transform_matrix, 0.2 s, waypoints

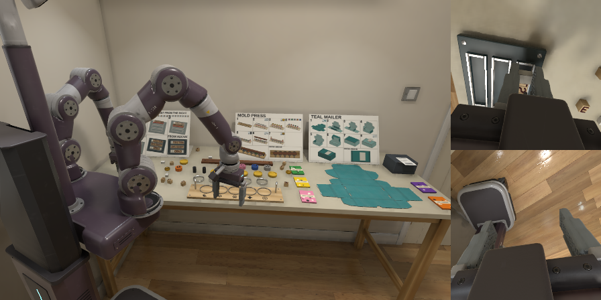R 285 -387 147, 0 1 -100, 0 -100 -1, 94. L 346 245 57, 0 0 -100, 92 38 0, 21. Base. Camera -384 -703 674, 82 41 -41, 45 -89 1
right matrix: 1.000 0.001 0.000 0.285 0.001 -1.000 0.007 -0.387 0.000 -0.007 -1.000 0.147; gripper: 0.094
left matrix: -0.381 0.925 -0.002 0.346 0.925 0.381 0.001 0.245 0.001 -0.001 -1.000 0.057; gripper: 0.021
base: 0.000 0.000 0.000

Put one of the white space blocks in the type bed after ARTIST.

left matrix: -0.379 0.925 -0.001 0.346 0.925 0.379 0.001 0.245 0.001 0.000 -1.000 0.048; gripper: 0.016
